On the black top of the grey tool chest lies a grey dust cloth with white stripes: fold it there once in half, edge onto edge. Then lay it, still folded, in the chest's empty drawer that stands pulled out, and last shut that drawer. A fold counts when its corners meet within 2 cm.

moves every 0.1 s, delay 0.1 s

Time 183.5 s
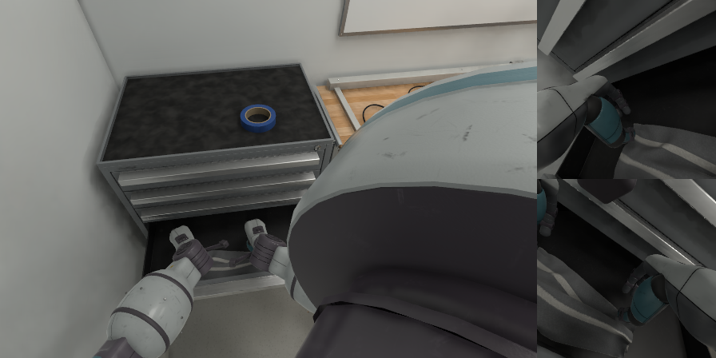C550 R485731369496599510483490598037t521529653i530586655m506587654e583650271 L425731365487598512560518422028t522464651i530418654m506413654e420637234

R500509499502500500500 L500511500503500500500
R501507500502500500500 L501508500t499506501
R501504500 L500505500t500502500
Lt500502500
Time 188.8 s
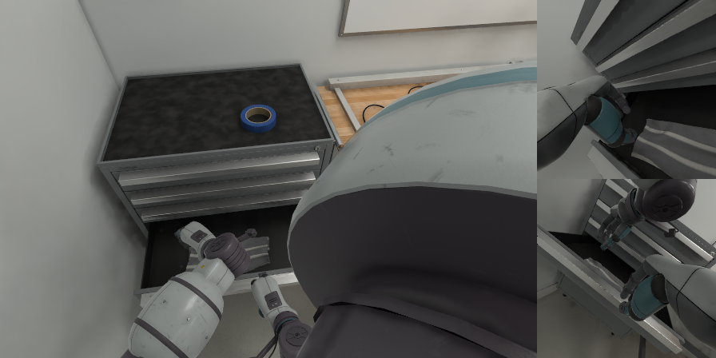C550 R492712318488593534469464588005t522543653i530568655m506567655e611629243 L441702353475596513576528441038t522471653i530413654m506413654e422642228

R503534492t500504500e498506522 L507497498
R500530501500500500500t500505500e492509511 L502498500
R499526506500500500500t500505500e489510505
R500521508t500505500e493507506
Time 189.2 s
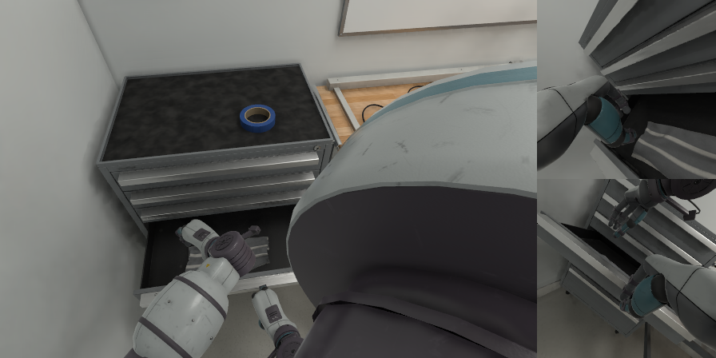C550 R492725315488593535469463587000t521547653i530565655m506564655e609632250 L442700352474596514577529444038t522471653i530413654m506413654e423642227

R499510507t500504499i500497499m500499500e495505506
R499502504t502515494i500489495m500495497
Rt503522491i499484493m501493496
Rt505535483i498475488m501489494
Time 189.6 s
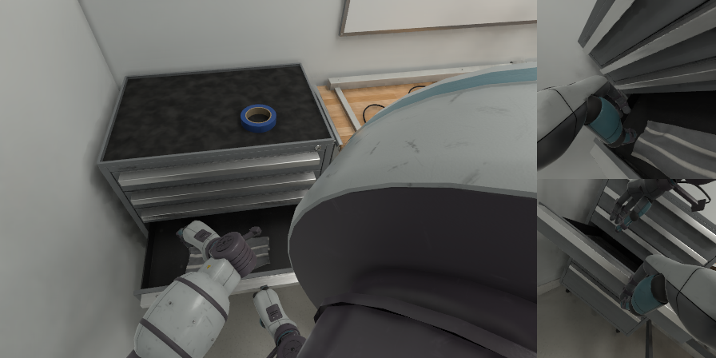C550 R493729317488593535468463587000t521551652i530564654m506562653e608633251 L443700352474596514577529443038t522471653i530413654m506413654e424642227

R500500501t505534483i498476488
R499501507500501500500 L501498500
R498500513501503500500 L501496500500499501500
R497500518502504501500 L501494499
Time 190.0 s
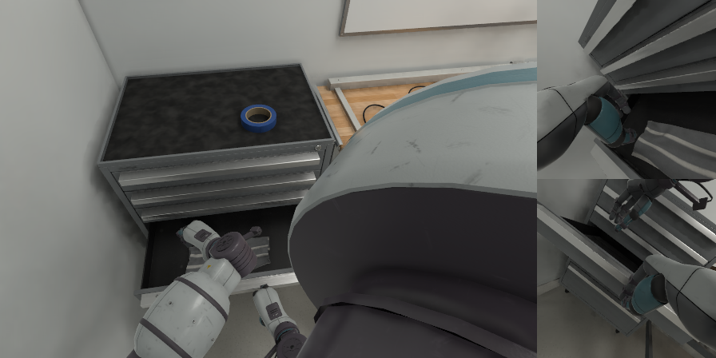C550 R493729319488593535469463588000t521554652i531563654m506560652e607634252 L443699352474596514577529444038t522471653i530413654m506413654e424643227

R497500522502505501500t505531485i498478489 L502493498
R496500527503506500500t505529486m500494497 L502491498501499500500
R495501531503507500500i498479489 L503490499
R494501537504508500500t505527488i499480491m501495497 L503490499500499500500
